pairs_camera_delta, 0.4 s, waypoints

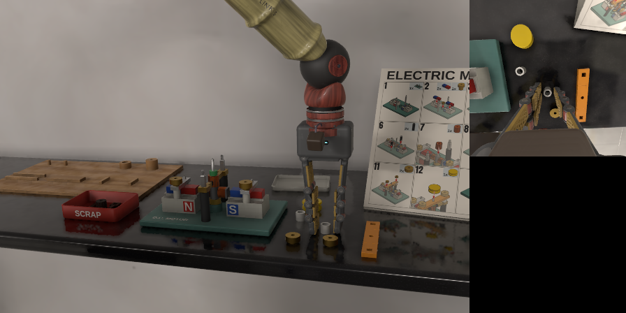R 164 115 916, 5 97 25, 95 3 -31, 29. Camera 376, -5 -97 -26

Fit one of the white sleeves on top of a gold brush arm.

position x=+0 y=+0 z=+0 grip=-15
